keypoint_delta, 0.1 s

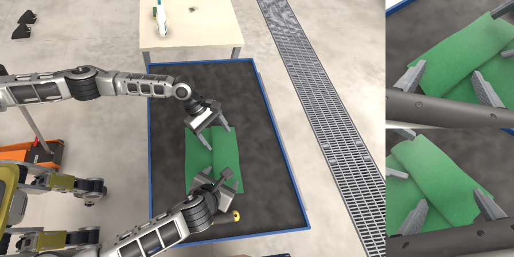R 115 624 159, 42 71 56, 86 -11 -51, 81. L 110 622 294, 57 70 -43, -71 16 -69, 81. Camera 648, 4 89 46, 100 -4 0

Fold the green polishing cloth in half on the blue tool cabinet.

R497503496488497507497506503 L493505504485494488494509495
